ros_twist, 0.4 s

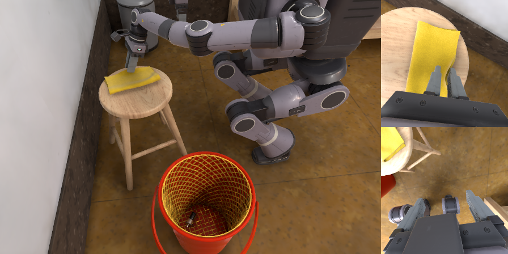R 363 -166 601, 0 0 -100, 0 -100 0, 94. L 586 -26 493, 35 12 -93, 31 -95 0, 19. Camera 448 881 1169, -8 -64 -76, -99 12 0

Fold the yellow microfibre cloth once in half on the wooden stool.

right_twist: {linear: {x: 0.000, y: 0.000, z: 0.000}, angular: {x: 0.00, y: 0.00, z: 0.00}}
right_gripper: {position: 0.094}
left_twist: {linear: {x: -0.015, y: 0.010, z: 0.142}, angular: {x: 0.00, y: -0.01, z: 0.02}}
left_gripper: {position: 0.058}
